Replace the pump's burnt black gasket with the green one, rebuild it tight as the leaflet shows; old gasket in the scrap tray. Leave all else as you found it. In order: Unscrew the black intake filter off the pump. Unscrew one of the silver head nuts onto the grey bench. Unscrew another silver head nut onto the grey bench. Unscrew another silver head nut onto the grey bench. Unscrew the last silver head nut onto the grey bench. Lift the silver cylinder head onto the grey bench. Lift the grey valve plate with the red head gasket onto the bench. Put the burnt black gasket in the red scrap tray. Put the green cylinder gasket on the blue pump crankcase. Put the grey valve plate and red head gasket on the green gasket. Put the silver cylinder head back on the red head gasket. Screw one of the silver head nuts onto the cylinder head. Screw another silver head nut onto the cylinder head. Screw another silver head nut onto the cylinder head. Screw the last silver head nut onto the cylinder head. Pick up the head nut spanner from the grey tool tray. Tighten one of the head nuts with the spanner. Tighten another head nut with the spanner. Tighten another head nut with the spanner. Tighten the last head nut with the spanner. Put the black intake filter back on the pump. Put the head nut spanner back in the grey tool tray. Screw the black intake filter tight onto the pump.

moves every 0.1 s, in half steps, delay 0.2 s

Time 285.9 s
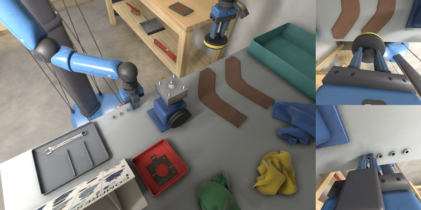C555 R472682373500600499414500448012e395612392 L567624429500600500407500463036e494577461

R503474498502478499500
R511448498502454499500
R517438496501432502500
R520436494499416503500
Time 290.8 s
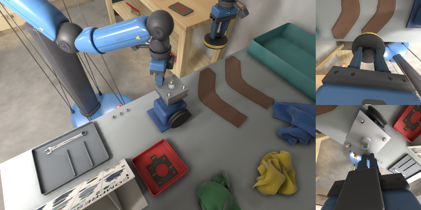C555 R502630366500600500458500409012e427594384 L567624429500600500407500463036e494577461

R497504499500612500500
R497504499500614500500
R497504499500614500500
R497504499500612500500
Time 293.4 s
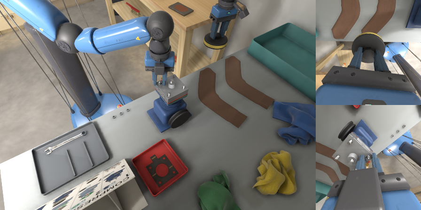C555 R502631366500600500402500482023e427594384 L567624429500600500407500463036e494577461

R498500501500384500500
R500500500500384500500
R500498500500384500500
R500498500500384500500
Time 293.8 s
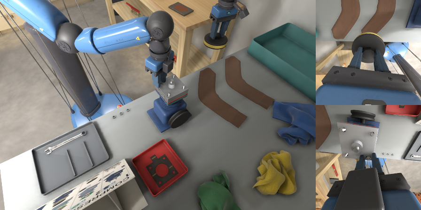C555 R502631366500600500453500412023e427594384 L567624429500600500407500463036e494577461

R500498500500384500500
R498498501500382500500
R498500501500382500500
R498500501500384500500
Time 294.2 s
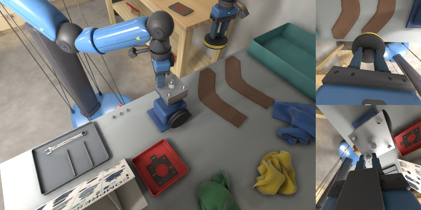C555 R502631366500600500540500408023e427594384 L567624429500600500407500463036e494577461

R500498500500384500500
R499498498500384500500
R499500498500384500500
R498500501500384500500
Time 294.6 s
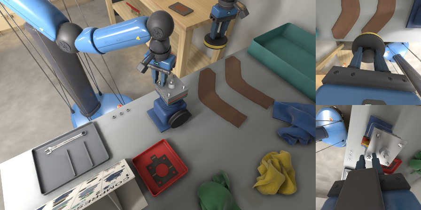C555 R502631366500600500597500474023e427594384 L567624429500600500407500463036e494577461

R498498501500384500500
R500498500500386500500
R500500500502400499500
R500500500502422499477
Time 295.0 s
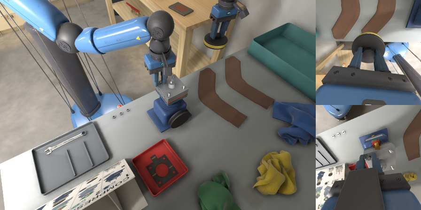C555 R502631366499600500581501559023e427594384 L567624429500600500407500463036e494577461

R498498501500456500500
R498498501
R500500500500498500500
hold
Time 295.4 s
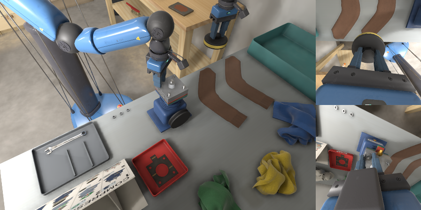C555 R502631366500600500544500590013e427594384 L567624429500600500407500463036e494577461

hold
R499500498500508500500
R499500498500548500500
R499500498499592498500
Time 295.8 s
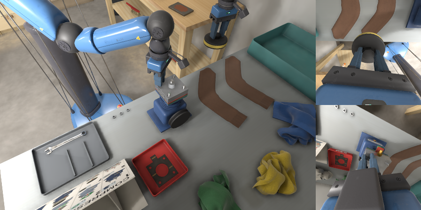C555 R502631366500600500544500590012e427594384 L567624429500600500407500463036e494577461

R499500498499610498500
R499500498500614500500
R499500498500614500500
R499500498498614501500
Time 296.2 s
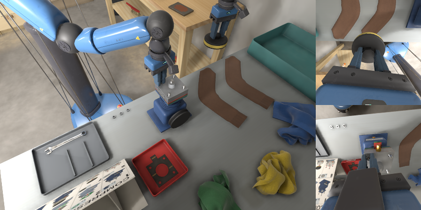C555 R502631366500600500591500542012e427594384 L567624429500600500407500463036e494577461

R497500499501614502500
R497500499500612500500
R496500498500612500500
R496500498500614500500
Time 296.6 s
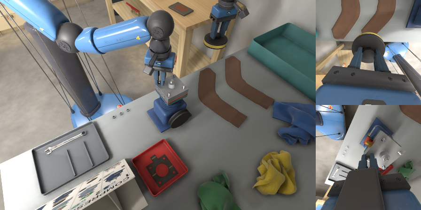C555 R502631366500600500590500457012e427594384 L567624429500600500407500463036e494577461

R496500498499614503500
R496500498501612502500
R496500501500612500500
R496500501500614500500
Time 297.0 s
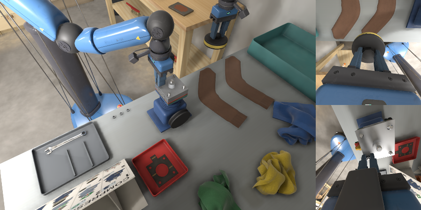C555 R502631366500600500525500403012e427594384 L567624429500600500407500463036e494577461

R496500501501614502500
R496500501501612502500
R496500501500612500500
R496500501500614500500
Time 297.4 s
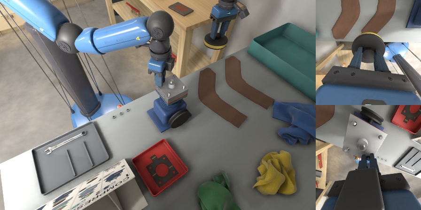C555 R502631365500600500442500419012e427594384 L567624429500600500407500463036e494577461

R496500501501614502500
R497500502501612502500
R497500502500612500500
R497500502500612500500
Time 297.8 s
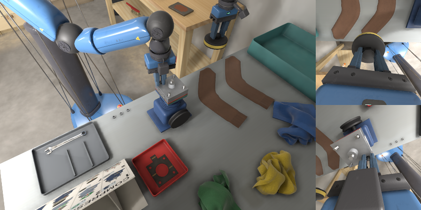C555 R502631365500600500400500493012e427594384 L567624429500600500407500463036e494577461

R498500501501614502500
R498500501501606502500
R498500501500564500500
R498500501500522500500
